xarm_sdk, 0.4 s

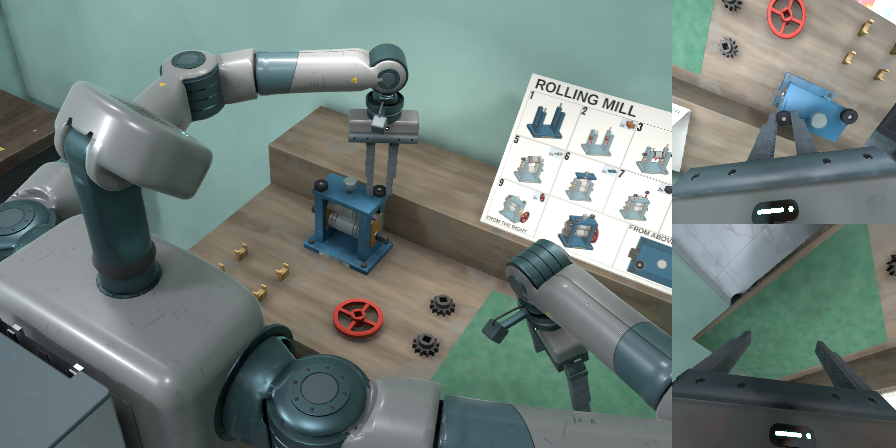R 506 -405 118, 25 -23 -94, 67 74 0, 120. L 715 52 165, 0 0 -100, -53 85 0, 26. Base. Camera -285 -490 1008, 65 42 -64, 55 -84 1
right.set_servo_cartesian([505.8, -405.4, 118.0, 179.9, 19.8, 137.5])
right.set_gripper_position(798)
left.set_servo_cartesian([714.8, 52.0, 165.5, -180.0, -0.3, -148.2])
left.set_gripper_position(174)
base.move(0.0, 0.0, 0.0)

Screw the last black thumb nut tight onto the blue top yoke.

right.set_servo_cartesian([505.9, -405.2, 118.0, 179.9, 19.9, 137.6])
left.set_servo_cartesian([716.0, 51.9, 166.1, -179.6, -0.2, -187.2])
left.set_gripper_position(0)
base.move(-0.1, 0.0, 0.0)
